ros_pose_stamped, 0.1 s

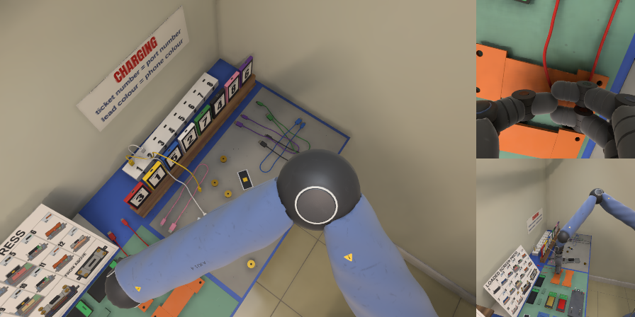R 658 -663 855, 1 0 -100, -59 -81 0, 0, tips 0 -9 158, 15 5 160, -15 5 160. Base. Camera 427 -610 1880, -8 -35 -94, -98 19 1
pose: {position: {x: 0.6575, y: -0.6631, z: 0.8553}, orientation: {x: -0.951, y: 0.309, z: -0.003, w: 0.001}}
gripper: {position: 0.0000}
thumb: {thumb_x: 0.0000, thumb_y: -0.0092, thumb_z: 0.1585}
index: {index_x: 0.0152, index_y: 0.0046, index_z: 0.1600}
middle: {middle_x: -0.0152, middle_y: 0.0048, middle_z: 0.1599}
base: {forward: 0.0000, left: 0.0000, turn_left: 0.000}

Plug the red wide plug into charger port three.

pose: {position: {x: 0.6193, y: -0.6478, z: 0.8546}, orientation: {x: -0.955, y: 0.296, z: 0.001, w: 0.001}}
gripper: {position: 0.0002}
thumb: {thumb_x: 0.0000, thumb_y: -0.0050, thumb_z: 0.1557}
index: {index_x: 0.0152, index_y: 0.0007, index_z: 0.1578}
middle: {middle_x: -0.0152, middle_y: 0.0013, middle_z: 0.1578}
base: {forward: 0.0000, left: 0.0001, turn_left: 0.000}
